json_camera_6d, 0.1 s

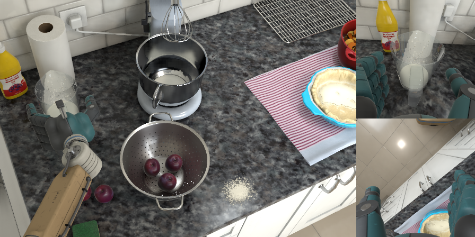R 595 125 1111, -6 58 81, -95 -29 14, 156, tips 0 -96 181, 43 93 184, 14 93 184, -14 93 184, -43 93 184. L -329 -18 1258, -38 -46 80, 91 -36 22, 135, tips 0 82 180, 43 -79 184, 14 -79 184, -14 -79 184, -43 -79 184. Camera 1136, 7 -58 -81
{"right": {"position": [0.595, 0.125, 1.111], "rotation": [-0.317, 0.760, -0.567, -0.946, -0.294, 0.136], "gripper": 0.156, "thumb": [0.000, -0.096, 0.181], "index": [0.043, 0.093, 0.184], "middle": [0.014, 0.093, 0.184], "ring": [-0.014, 0.093, 0.184], "little": [-0.043, 0.093, 0.184]}, "left": {"position": [-0.329, -0.018, 1.258], "rotation": [-0.192, -0.811, -0.553, 0.906, -0.363, 0.218], "gripper": 0.135, "thumb": [0.000, 0.082, 0.180], "index": [0.043, -0.079, 0.184], "middle": [0.014, -0.079, 0.184], "ring": [-0.014, -0.079, 0.184], "little": [-0.043, -0.079, 0.184]}}

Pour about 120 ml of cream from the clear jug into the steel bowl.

{"right": {"position": [0.595, 0.125, 1.111], "rotation": [-0.318, 0.761, -0.566, -0.946, -0.293, 0.136], "gripper": 0.156, "thumb": [0.000, -0.096, 0.181], "index": [0.043, 0.093, 0.184], "middle": [0.014, 0.093, 0.184], "ring": [-0.014, 0.093, 0.184], "little": [-0.043, 0.093, 0.184]}, "left": {"position": [-0.312, -0.005, 1.217], "rotation": [-0.191, -0.811, -0.554, 0.907, -0.362, 0.217], "gripper": 0.141, "thumb": [0.000, 0.085, 0.180], "index": [0.043, -0.082, 0.184], "middle": [0.014, -0.082, 0.184], "ring": [-0.014, -0.082, 0.184], "little": [-0.043, -0.082, 0.184]}}
